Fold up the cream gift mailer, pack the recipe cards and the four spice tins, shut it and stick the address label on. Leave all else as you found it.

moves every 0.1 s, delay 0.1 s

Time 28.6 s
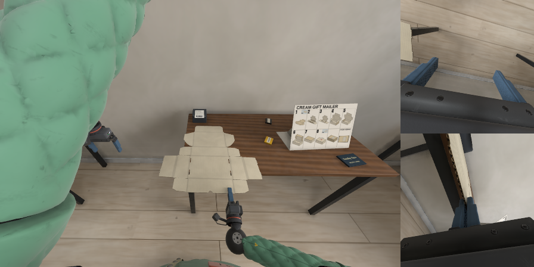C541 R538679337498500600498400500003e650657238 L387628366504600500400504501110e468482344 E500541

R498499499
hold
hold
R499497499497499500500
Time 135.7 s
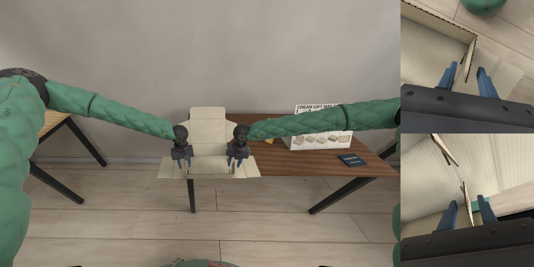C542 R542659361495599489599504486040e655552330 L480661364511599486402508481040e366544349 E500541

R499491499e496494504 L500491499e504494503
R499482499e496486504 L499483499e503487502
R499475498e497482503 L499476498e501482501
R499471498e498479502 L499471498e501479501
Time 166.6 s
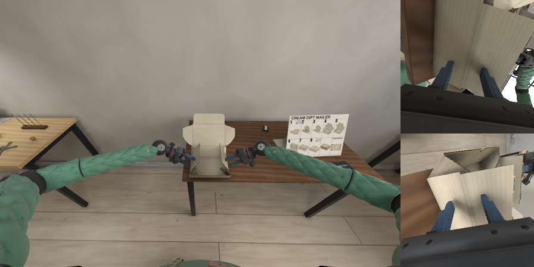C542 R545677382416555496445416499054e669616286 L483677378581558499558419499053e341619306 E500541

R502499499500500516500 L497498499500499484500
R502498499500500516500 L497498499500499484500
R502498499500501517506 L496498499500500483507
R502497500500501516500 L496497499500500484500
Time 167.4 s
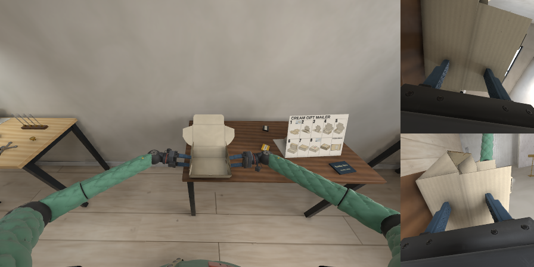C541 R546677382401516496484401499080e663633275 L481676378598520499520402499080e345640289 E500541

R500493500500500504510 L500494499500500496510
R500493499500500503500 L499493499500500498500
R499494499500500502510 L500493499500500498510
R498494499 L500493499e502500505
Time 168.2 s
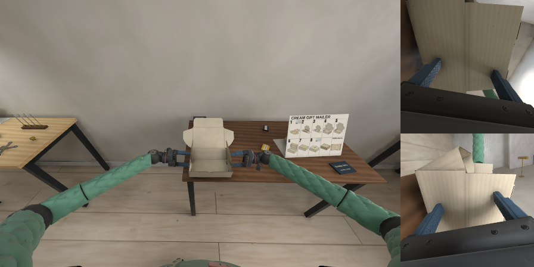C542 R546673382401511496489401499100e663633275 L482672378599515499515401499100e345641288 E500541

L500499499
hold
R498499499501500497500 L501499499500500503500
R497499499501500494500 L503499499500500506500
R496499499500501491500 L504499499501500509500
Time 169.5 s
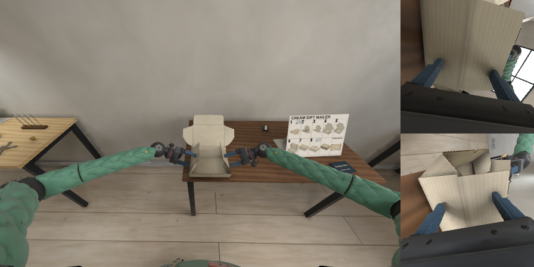C542 R543675382413550497450413499089e669617286 L485674378585553499553415499089e340618306 E500541

R495501499500500486500e497485522 L503501499500500514500
R497500499500499491500 L502500499500500509500
L500500499500500504500
R499499499500500499500
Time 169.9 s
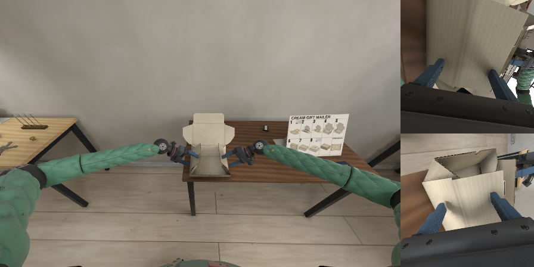C542 R542675382420560496440420499089e669612290 L486674378577564499564423499089e341612312 E500541

R499499499
hold
R499500499
R498502499500500498500 L501502499500500502500
R498505498500500495492 L501505498500500505492
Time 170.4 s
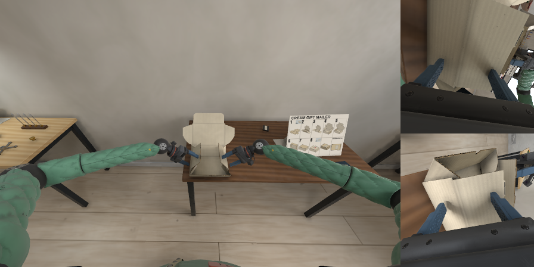C542 R542675382421561496439421499089e669612291 L486674378577564499564423499089e342612313 E500541

R498505498500500490500 L502505498500500510500
R498504499500500487487 L502504499500500513493
R498502500500500487500 L501503499500500513500
R499504499500500488495 L500504499500500512494e511489519
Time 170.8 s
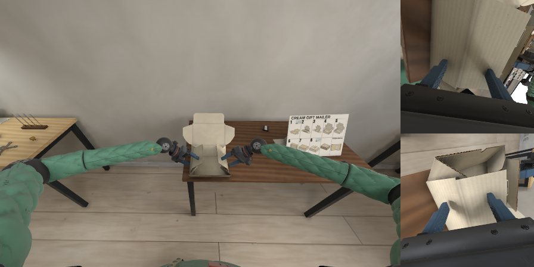C542 R542677382430571496429430499076e668609296 L486676378567574499574433499076e344608319 E500541

R500504499500500489500 L499504499501500511500e511491517
R501504499500500490494 L499504499500500510495e511494515
R501504499500500492500 L499504499500500508500e510497512
R502503499500500494494 L498504499500500506494e508498509
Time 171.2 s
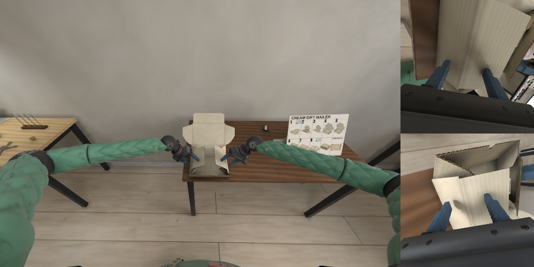C542 R542678382441580497420441499066e666608300 L486677378555583499583445499066e347604324 E500541

R502502499 L497503500500500502500
R502501499500500500496 L496501500500500499495
R502501499500500503500 L495501499500500497500
R502501499500500504500 L496501499500500496500
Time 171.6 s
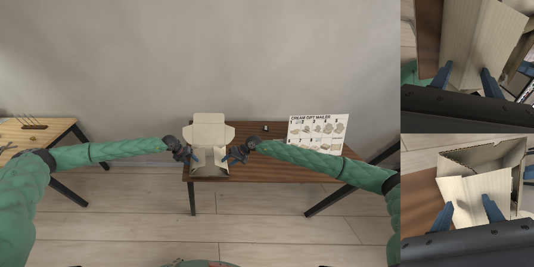C542 R543678382442581497419442499057e667608299 L485678378554584500584445499056e347604323 E500541

R502501498500500503500 L497501499
L498501499500500499500
R500501499
hold
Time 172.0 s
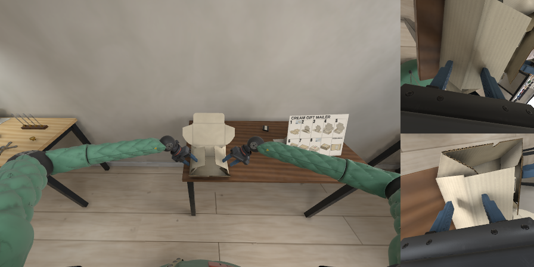C542 R544679382439579497421438499057e667608298 L484678378558582499582442499056e346605322 E500541

hold
R500499499500500504500 L499499499500500496500
R500497498500500509500 L498497499500500491500
R501496498500500513500 L497496498500500486500
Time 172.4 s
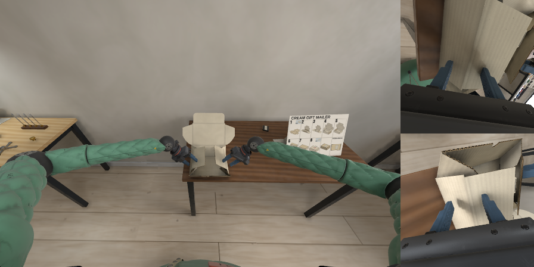C542 R544678382435576496424435499056e668609295 L484678378561579499579439499056e344606319 E500541

R502495498500500516500 L497495498500500483500
R503495498500500519500 L496495498500500481500
R504495499500500519500 L495495499501500481500
R506496500500500519500 L493496500501500481500
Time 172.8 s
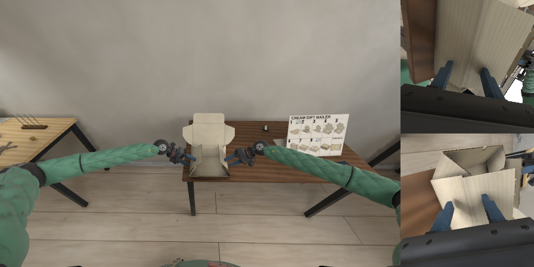C542 R545678381419558496442419499056e670614287 L483677378579562499562421499056e340615309 E500541

R507496500500500518494 L492496500500500481495
R510495500500500515500 L489495500500499484500
R513495500500501511484 L486495501500499489489
R516495500500501507500 L483495501500500494500
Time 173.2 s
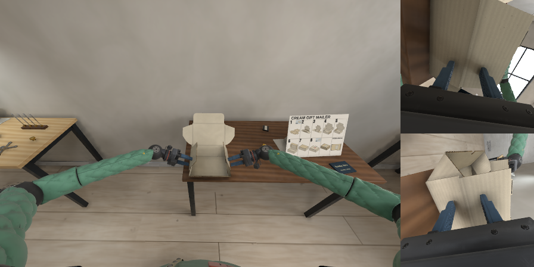C542 R548677382407537496463407499041e669621280 L480676378591541499541409499041e339625298 E500541

R517495499500500503490 L482494500501500497490
R520495499 L480495499
R521497499500500500490 L479498499500499500490
R520499499 L479500499
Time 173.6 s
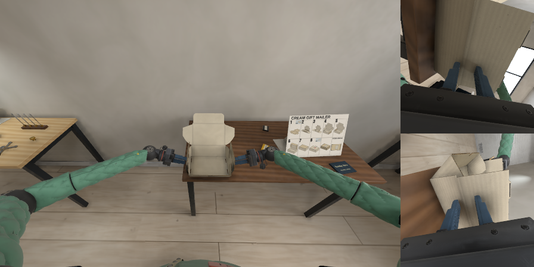C542 R556676382406533496467406499021e672619276 L472675378592538499538408499021e335624293 E500541

R519501499 L480503499
R519506499 L479507499
R518510499e500500501 L480509498
R516511499 L481511498
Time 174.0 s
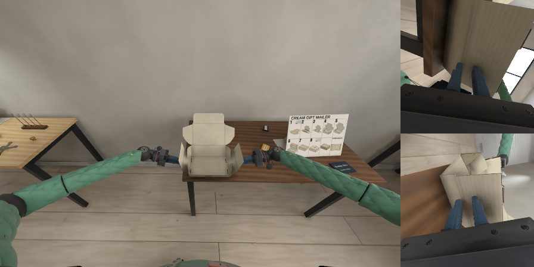C541 R565678382406533496467406499020e674617274 L463677378592538500538408499020e332623289 E500541

R514510499 L483511499
R511508499 L487508500
R509505499 L490505500
L495502499
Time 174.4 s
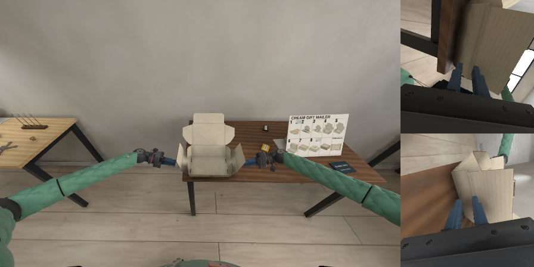C541 R571682382406533496467406499020e674617273 L457682378592538500538408499020e331623286 E500541

hold
R500499499
R500499499
hold
hold
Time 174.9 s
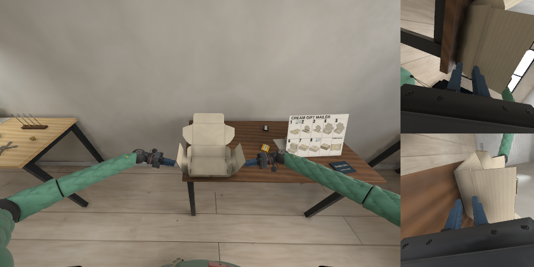C541 R572682382406533496467406499020e674617273 L456682378592538500538408499020e331624286 E500541

R502495501501502501510 L495496501501499498510
R505491502502504503540 L490492502501497496540
R506486503502504504500 L491486503501495495500
R504482503501504505540 L495482503502495495540
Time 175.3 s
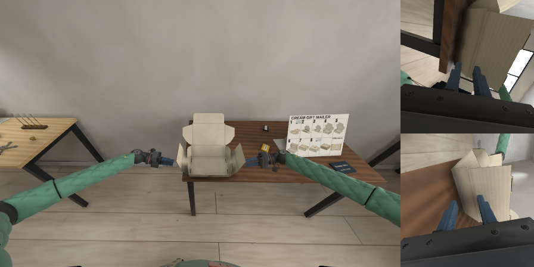C542 R574679383405530501470405499060e675617270 L454679379594534504534406500045e330624283 E500541

R501480504501505504528 L499481504502496496540
R497481505502505503531 L502481506501496497540e500498502
R491483505502505502500 L507482505501495498525e501498505
R485486504501504501500 L513485504501495499500
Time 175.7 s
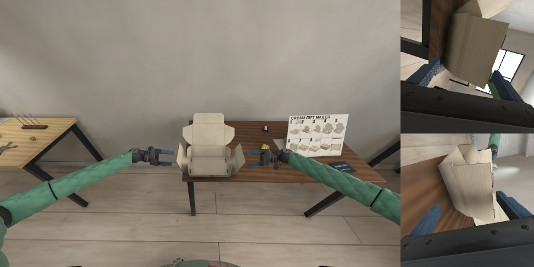C541 R573672385404525508474403498110e676616269 L455672382595530511530405500110e329622282 E500541

R478490502 L520490502
R473495501 L526495500
R470499499 L529498498
R473499499 L527499499501500500500
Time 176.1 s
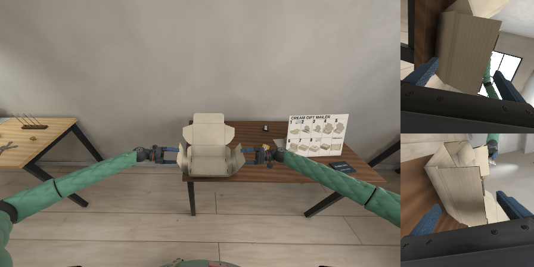C541 R562670386404525510475403499110e674618272 L466670382595529513529404500110e332624286 E500541

R476496499500500499500 L523498499501500501500
R480495499500500498500 L519496498500500502500
R483496499500501497500 L516495499500500503500
R483496498501500496500 L516495499500500503500
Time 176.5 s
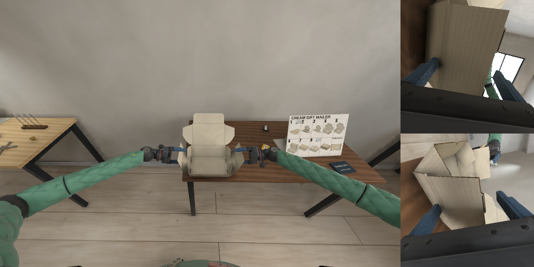C542 R553669386404527510472404499110e672619275 L475669382594532513532405500110e335624292 E500541

R484497498500500496500 L515497499500500504500
R484498499500500497500 L514498499500500504500
R485500499500500497500 L513499499500500503500
R486500498500500497500 L512500498500500502500
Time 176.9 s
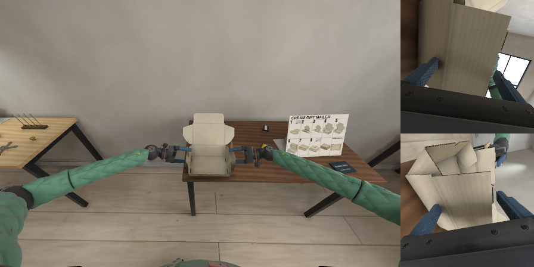C542 R547669386406532510467406499110e671618279 L481668382592537513537407500110e336621298 E500541

R489500498500500498500 L510500498500500502500
R491500498500500498500 L507500499500500502500
L504500498
hold
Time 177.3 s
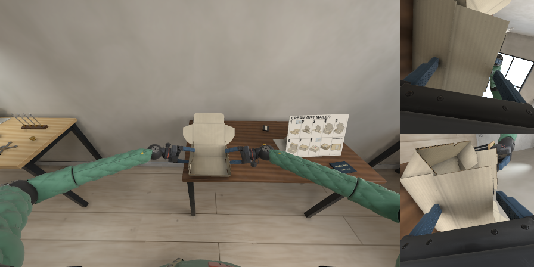C542 R543669385407535510464407499110e671618281 L484669382591539513540408500110e337619301 E500541

hold
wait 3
R499499500 L500499500
hold
L501499499
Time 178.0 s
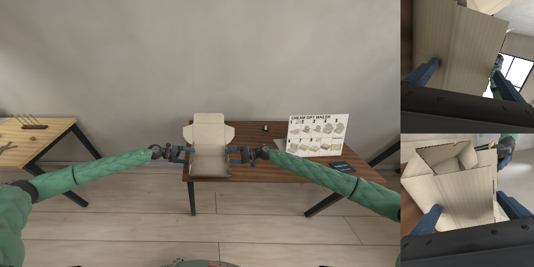C542 R543669386407535510464407499110e670618282 L484669382591539513540408500110e338620301 E500541

R499499499
hold
hold
R499502500501500501500 L500502500501500500500
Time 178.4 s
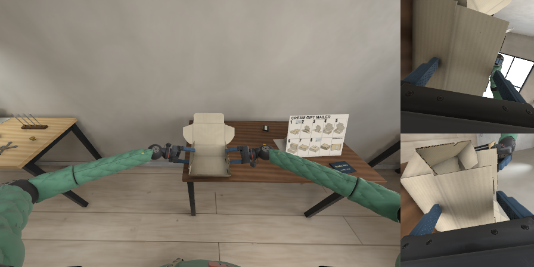C542 R543669386407535510464407499110e670618281 L484669382591539513540408500110e338620301 E500541

R500506501501500503500 L500505500501500501500
R501506501 L500505500
R500503500 L501504500
R500502499500500501500 L500502500500500499500
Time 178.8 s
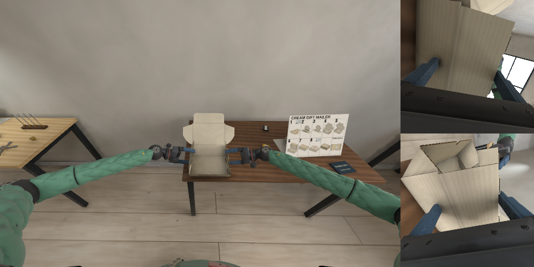C541 R544672386406533510467406498110e669620281 L484671383591540513541409499110e338620302 E500541

R499502499500500500500 L500501499
R496504499499500494500 L503501499500500503500
R493505499500500488500 L505502499500500507500
R494506499500500487500 L505503499500500509500
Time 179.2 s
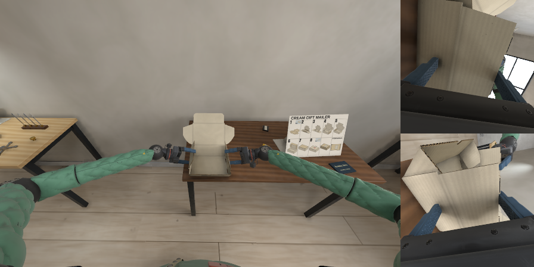C541 R543672387409540510459409498110e670617285 L485672383589544513545411499110e339617306 E500541

R495506499500500488500 L505504499500500510500
R496507499500500489500 L505505499500500511500
R495507498500500490500 L505505499500500511500
R495507498500500490500 L505506499500500510500e509479524
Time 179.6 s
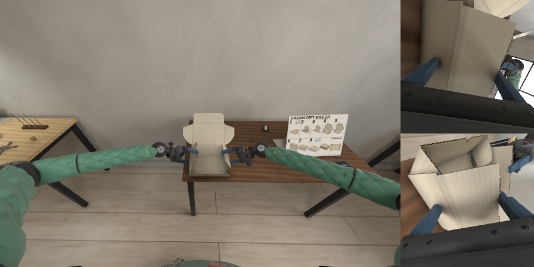C541 R542673387417555510445417499110e671610291 L487673383580558514559419499110e340605316 E500541

R494508498500500490500 L504507499500500510500
R494508498500500490500 L504507499500500510500
R494509498500500491500e493494517 L504507499500500509500
R494509498500499491500 L504508498499500508500
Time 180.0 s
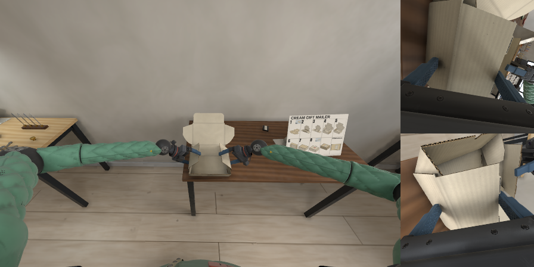C541 R540675387426567511433426499110e669605297 L488675383571569514570429499110e343598323 E500541

R494509498500499492500 L504508498499500507500
R495506498500500496500 L503506499500500504500
L503503499500500501500
R497501498
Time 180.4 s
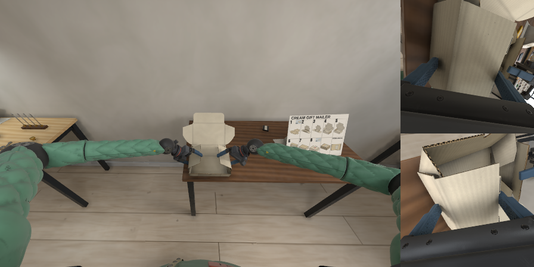C541 R540677387432573510427432499110e668604300 L488677383565575513576435499110e345597326 E500541

hold
hold
hold
hold
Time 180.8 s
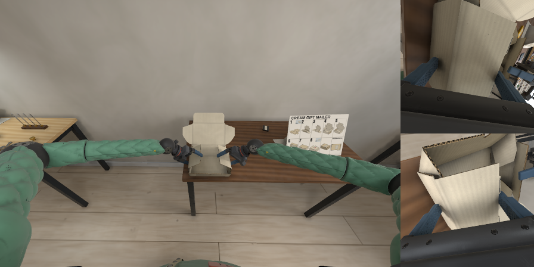C541 R540677387432573510427432499110e668604300 L488677383565575513576435499110e345597326 E500541

hold
hold
hold
hold
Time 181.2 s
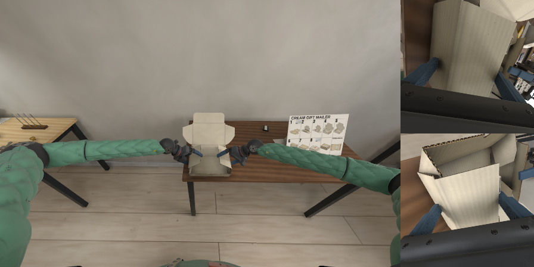C541 R540677387432573510427432499110e668604300 L488677383565575513576435499110e345597326 E500541

hold
R497501498500500501496 L501501498500499498496
hold
hold
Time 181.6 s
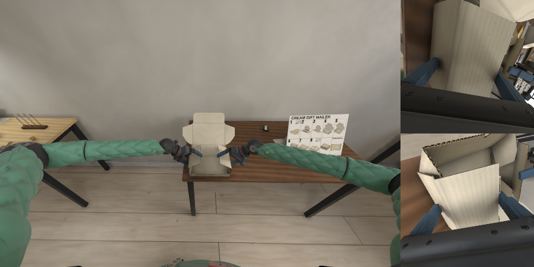C542 R540677386433573510426432499109e668604299 L488677382565575514576435499109e345597325 E500541

R496500498 L503500498
R496500498500500501493 L503500498499500499493
R495502498500500497500 L504502498499500503500
R492503498500500494500 L507503499500500506500
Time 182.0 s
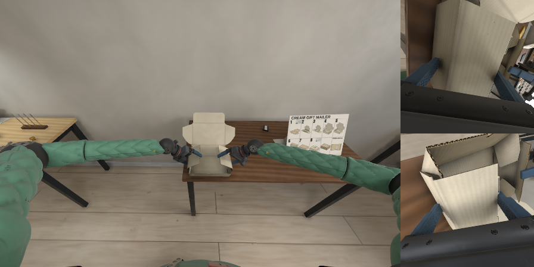C542 R540678386436576510424435499106e668603300 L488677382562578513578438499106e346596326 E500541

R493504498500500492500 L506504499500499508500
R495505498500500491493 L504505499500499509492e515497516
R496507498500500492500 L503507499500500507500
R495509498500499495493 L504510499499500504493
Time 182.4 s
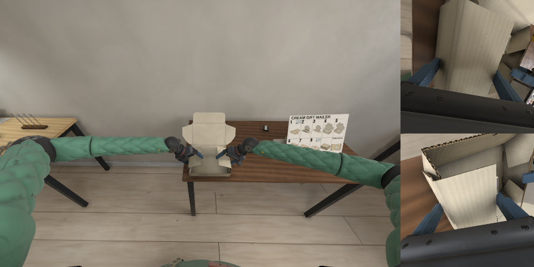C541 R539678387447584511415447499101e665603306 L489678383550586514587450499102e351593332 E500541

R497512498500499495500 L502512499499500505500
R498514498500499493500 L502514499499500506500
R499517498499499491500 L500516499499500507500
R500518498499499491500 L498518499499499508500
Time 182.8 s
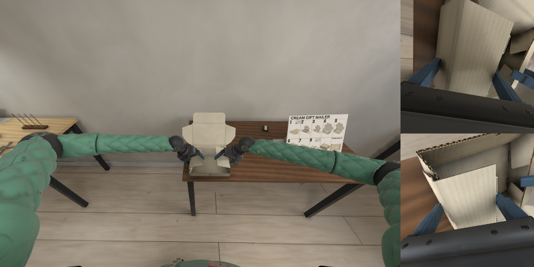C541 R537679388454588510411454499101e662604311 L490680384542589514590457499100e355593337 E500541

R502518498500500493500 L497517499499499506500
L495516499
hold
hold
R504512498499499500508 L494511499499499500508
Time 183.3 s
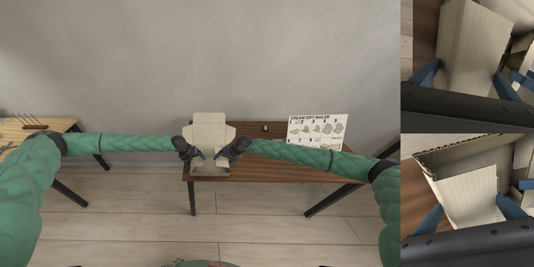C541 R537680388457589511410456499101e661604313 L491680384540590514591459499101e356594339 E500541

R504509498499499503514e502501496 L495508499499499497514
R504506498500500506500e504500493 L495505499499500495500
R501493498501500508493 L499492498500500493493
R500488496501500507500 L499487496501500493500
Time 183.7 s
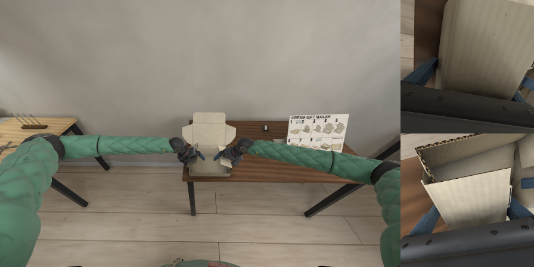C542 R538682386450586509413450499110e663603306 L489682382546588513589454499110e352595332 E500541

R499487496501500505496 L499486496501500494496
R498488497501500508500 L502488497501500491500
R497493499500500512504 L501493498500500488505
R498495500500500514500 L500496500500500487500e492506490
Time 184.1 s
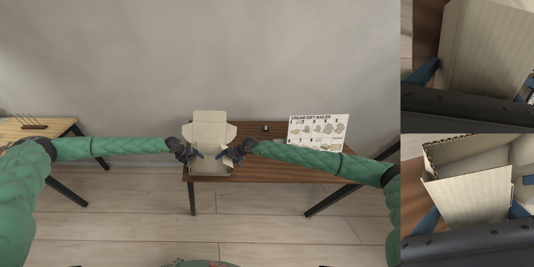C542 R539678386443581510418442498110e666603303 L489678382554583514584445499110e348596328 E500541

R499494500500500513500 L500495500500500487500
R498493499500500512500 L502492499500500487500
R497492498500500511500 L502492498501500488500
R495493498500500508500 L504494498
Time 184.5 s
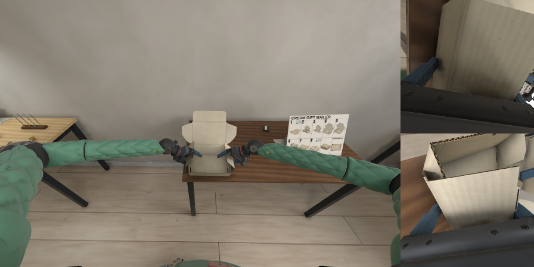C542 R541678386431572510428431499110e669604297 L487677382566574513575433500110e343596323 E500541

hold
hold
L506498499500500495500
hold
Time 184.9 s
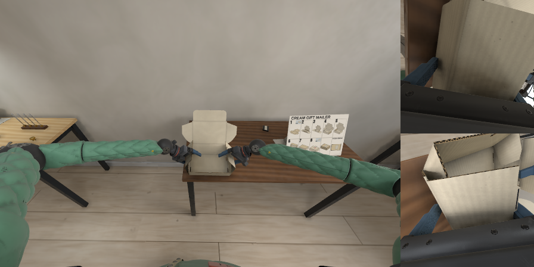C542 R541677386430570510429430498110e669604297 L487677382567573513574432500110e343597323 E500541

hold
R494501498500500505500 L506502497
R495505498 L506506497
R495507499 L506507497
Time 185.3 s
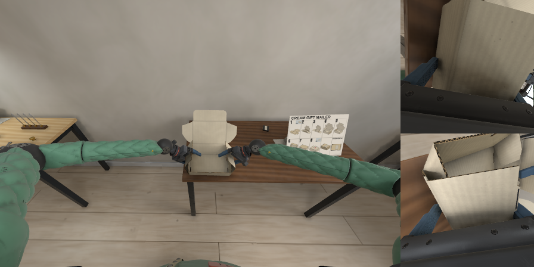C542 R542678386429570510430429498110e669604297 L487678382568572513573432500110e344597323 E500541

R496507500 L504506498
R498504499500501505500 L500504497501500495500
R502500499500501506500 L496501497501500494500
R506496498500500508500 L492497497501500492500
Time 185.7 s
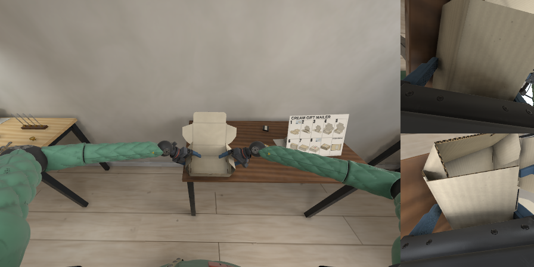C542 R542681386427568510432427499110e669606295 L486681382569571513571430500110e343599321 E500541

R511494499500500510500 L487494498501500491500
R515492498500500511500 L484491499500500489500
R518489498500500511500 L481489499500500488500
R522486498500500512500 L477485499500500487500
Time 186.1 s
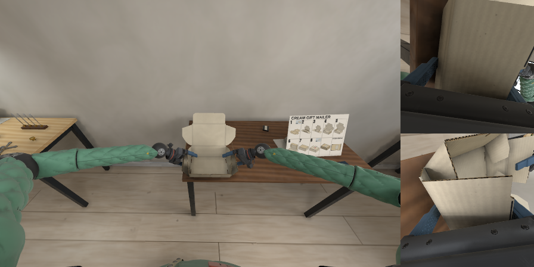C542 R547679386419557510442418498110e673608287 L481678382578561513561421500110e337604312 E500541

R527484499500500514500 L471482499500500486500
R532484499500500515500 L466482499500500485500
R535485500500500514500 L463484499500500486500
R535488500500500512500 L463487499500500487500
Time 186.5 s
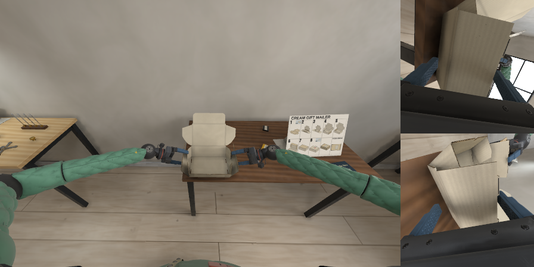C542 R560673386409540510460408499110e676611276 L468672382589544513544410500110e329613294 E500541

R531491500500500510500 L467491499500500489500
R524494500500500507500 L475495500500500493500
R515495500500500504500 L485496500501501496500
R507497499 L493497500
